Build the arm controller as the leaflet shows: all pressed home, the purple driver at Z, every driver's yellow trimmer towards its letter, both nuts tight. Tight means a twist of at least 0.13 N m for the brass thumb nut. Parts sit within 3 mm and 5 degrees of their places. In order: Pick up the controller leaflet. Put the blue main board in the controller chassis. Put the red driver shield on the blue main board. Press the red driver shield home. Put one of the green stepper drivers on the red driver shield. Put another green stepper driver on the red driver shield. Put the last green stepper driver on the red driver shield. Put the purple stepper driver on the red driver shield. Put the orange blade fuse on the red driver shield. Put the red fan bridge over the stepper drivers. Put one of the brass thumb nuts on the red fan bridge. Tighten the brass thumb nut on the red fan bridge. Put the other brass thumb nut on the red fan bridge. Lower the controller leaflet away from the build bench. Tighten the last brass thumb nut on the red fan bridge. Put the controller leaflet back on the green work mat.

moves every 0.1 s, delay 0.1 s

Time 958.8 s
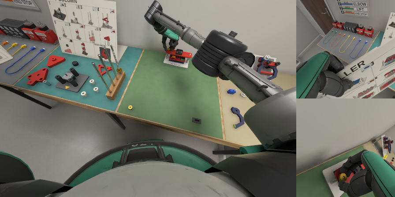C561 R532595393505600502596495527016t514530624i524561625m506561625r490543556l478542551e546544310 L336498293527596510567489427000t515465624i521452625m504453623r488455620l473452609e373517234 E494556

Rt500498500i500502500m500502500
Rt500496500i500504500m500504500
Rt500494500i500508500m500507500r500498504l501498503
Rt501496500r500499504l501497505
Rr500498507l500499503
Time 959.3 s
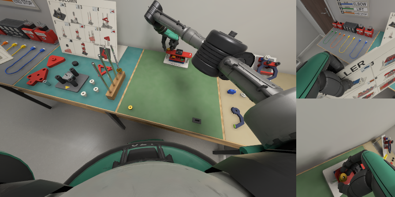C561 R532595393505600502596495527028t514524624i524568626m506567625r490542558l478541553e546544309 L336498293527596510567489427000t515465624i521452625m504453623r488455620l473452609e373517234 E494556

Rm501502500r500500504l500499505
R500498500500492500500r500501503
R500496499500480500500r500500502l501499504
R502496499500467500500r500500502e556508498
R503496499500456500500e563505493 Lt500476491m501503499r500502499
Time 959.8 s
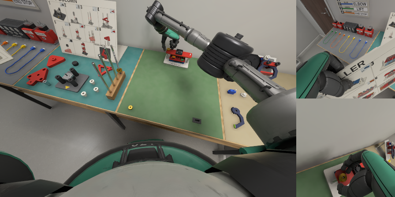C561 R532594393505600503589494546032t515523624i524570625m507570625r490541564l478539559e560546309 L336498293527596510567489427000t515465624i521452625m504453623r488455620l473452609e373517234 E494556

R502497499499450500500r500499501e561504487
R501498499499449501500
R501499499500449501500r500499501
R501499499500449501500e540498483
R501499500500450501500
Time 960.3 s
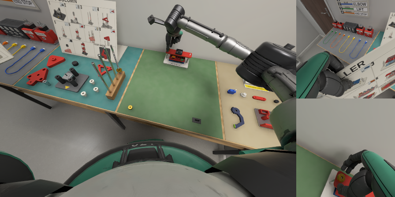C561 R532593392502600505516495599032t515523624i524570625m507570625r490540566l479539560e587547301 L336498293527596510567489427000t515465625i521452625m504453624r487455621l473452609e373517234 E494556

R501499501500453501500e519494490
R502499501500456502500
R502498501500458502500
R501499501501459501500
R501500502501459501500
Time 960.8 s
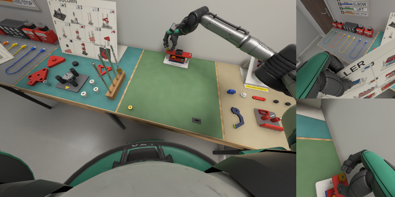C561 R532593392498600503437496577032t515523624i524570625m507570625r490540566l479539560e590547300 L336498294527596510567489427000t515465625i521452625m504453624r487455621l473452609e373517234 E494556

R501502502500458501500
R500503501500464501500
R499504500500476501500
R499503500500487500500
hold
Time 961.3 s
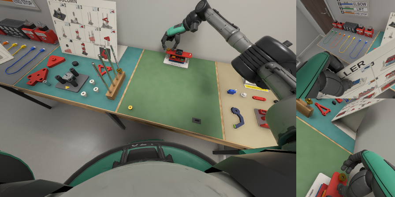C561 R532595393494600501404494527032t515523624i524570625m507570625r490540566l479539560e573545307 L336498293527596510567489427000t515465625i521452625m504453624r487455621l473452609e373517234 E494556

R501499500
hold
hold
Rt500504500i500494500m500495500
Rt500510500i500489500m500489500 Lt500476490m500504497r501504498
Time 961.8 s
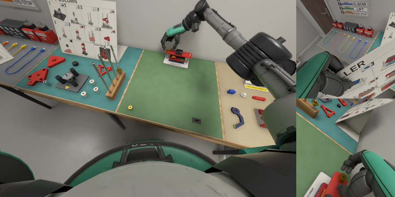C561 R532595393495600501403495525032t515524624i524570625m507570625r490540566l479539560e572545308 L336498293527596510567489427000t515465625i521452625m504453624r487455621l473452609e373517234 E494556

Rt500510501i500494500
R501500499500499500500t500503501i500494500m500495500
Rt500501499i499497499m500499499
R500500500500500500500t501507497i499494498m499496498r500500498l500501498
Rt502512496i499494498m499495497r500500497l501500497
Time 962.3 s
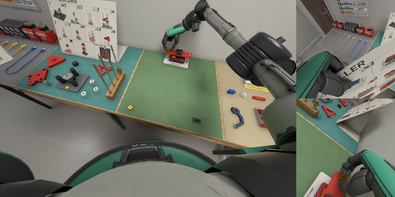C561 R532595393495600501403495524016t515530624i524561626m507562625r490540566l479539560e572545308 L336498294527596510567489427000t515465624i521452625m504453623r487455620l473452609e373517234 E494556

Rr500500497l501500497
Rt501512497i499493498m500494498r500500497l501501497
Rr500500497l501501497
R500499500500504500500r500500497
R500500500500511500500t501513496i498493498r500501497l500500498
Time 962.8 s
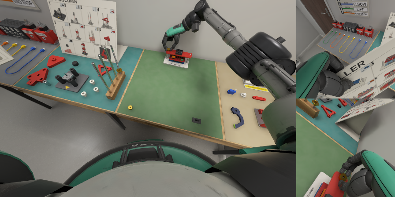C561 R532595393495600501403495525014t515531624i524560625m506560625r490540561l479540555e573545307 L336498293527596510567489427000t515465624i521452625m504453623r487455621l473452609e373517234 E494556

R501500500500519500500r500501497l500500498e531506488
R501500499500526500500t502514496l500500498
R501500499500531500500t502515495i498492497m500494497r500501498l500501498
R501499499501532500500t502516495i498491497m500493497 Lt499476490m501503499r501503499
R500499499501532501500t502517495m500492497r500501499l500501499
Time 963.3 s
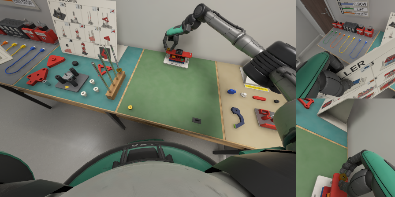C561 R532595393497600503424496564014t515532624i524560625m506561625r490541557l479541552e589547300 L336497293527596510567489427000t515465624i521452625m504453623r487455621l473452609e373516234 E494556

R500499499500532501500r499501499l500501499
R500499499500532500500
R500500500500532500500
R500500500500532500500
R500500500500532500500
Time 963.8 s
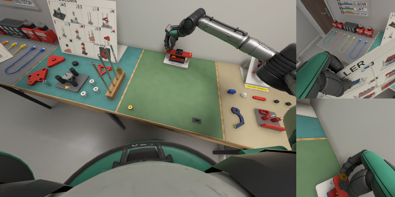C561 R532595392499600505473495596014t514532624i524560626m507561625r490542556l478542551e591546299 L336497293527596510567489427000t515465624i521452625m504453624r487455621l473452609e373516234 E494556

R500500500500532500500e486499508
R500500500500532500500
R500500500500532500500
R500499500500532500500
R500499500500532500500
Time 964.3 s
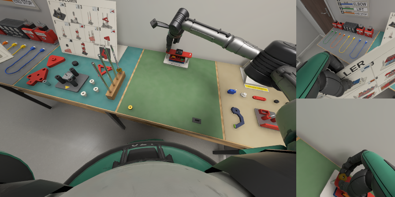C561 R532595393501600505532495595014t514532624i524560626m507561625r490542556l478542551e581546304 L336498293526596510567489427000t515465624i521452625m504453624r488455621l473452609e373516234 E494556

R500499500500532500500e468497511
R500499500499532500500
R500500500499531500500
R500500500500531499500
R501500501500532499500
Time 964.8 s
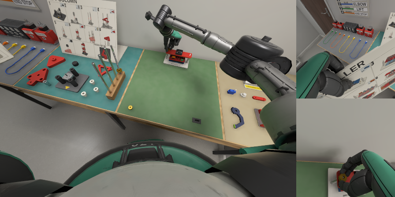C561 R532595393503600503580495560014t513532624i524560625m507561625r490542556l478542551e562545309 L336498294526596510567489427000t515465624i521452625m504453624r488455621l473452609e373517234 E494556

R501500500500527500500t505517494m499491496r500501500
R500500499500519500500
R500500500500510499500
R501500500500504499500t507517494
hold
